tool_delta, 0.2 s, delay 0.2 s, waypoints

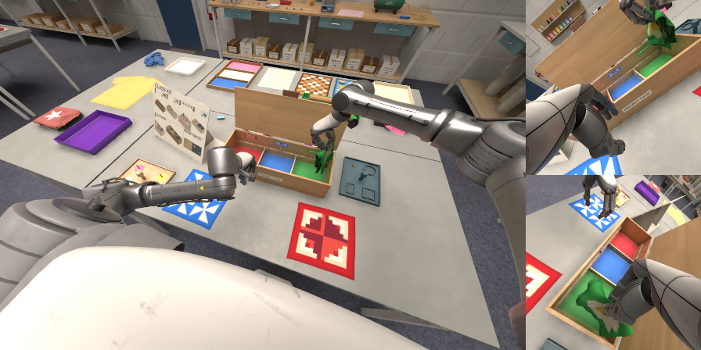R 247 524 508, 30 95 -10, -90 32 31, 0, tips 16 35 134, 20 50 134, 6 51 134, -12 51 132. L -59 575 402, 0 100 0, -35 0 -94, 49, tips 13 -18 134, 25 -83 136, 6 -84 135, -11 -84 132. Base. Head 20 54. Camera 743, 0 82 58, 100 0 0

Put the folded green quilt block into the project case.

R499504537499500500501t503524491i501488495m500495497r500501500 L500500500500500501499t500500500i500500500m500500500r500500500 B500499500 E500499
